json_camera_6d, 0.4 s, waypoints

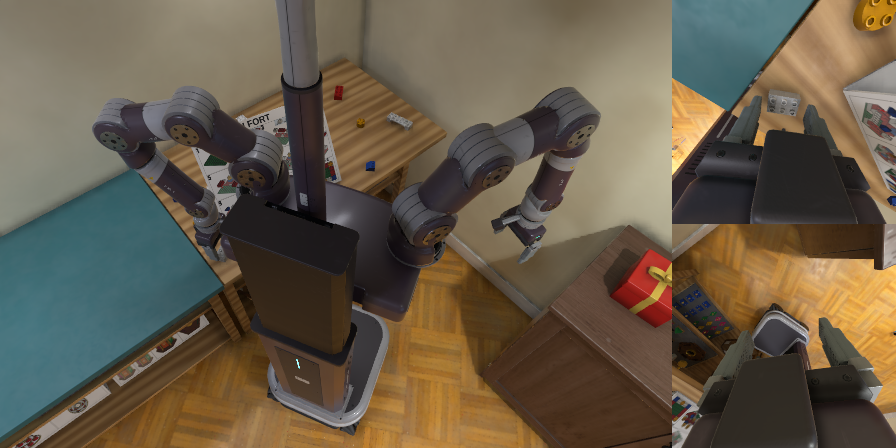R 484 55 1180, 0 55 84, 43 76 -50, 94. L -347 69 1276, 0 55 83, 31 -79 52, 61. Base. Camera 1148, 0 -55 -83
{"right": {"position": [0.484, 0.055, 1.180], "rotation": [0.903, -0.357, 0.238, 0.429, 0.756, -0.495], "gripper": 0.094}, "left": {"position": [-0.347, 0.069, 1.276], "rotation": [-0.950, -0.263, 0.171, 0.313, -0.792, 0.523], "gripper": 0.061}, "base": [0.000, 0.000, 0.000]}

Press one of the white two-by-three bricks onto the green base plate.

{"right": {"position": [0.484, 0.055, 1.180], "rotation": [0.903, -0.356, 0.239, 0.429, 0.755, -0.495], "gripper": 0.094}, "left": {"position": [-0.348, 0.084, 1.298], "rotation": [-0.952, -0.256, 0.166, 0.305, -0.795, 0.525], "gripper": 0.061}, "base": [0.000, 0.000, 0.000]}
